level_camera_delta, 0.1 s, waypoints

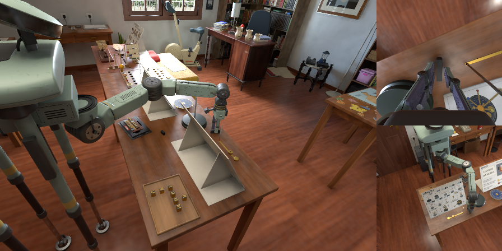R 209 710 923, 0 100 0, 7 0 -100, 23. Base. Camera 746, 4 60 80, 100 -6 0

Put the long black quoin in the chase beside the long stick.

R500503500500499500501 B500500500
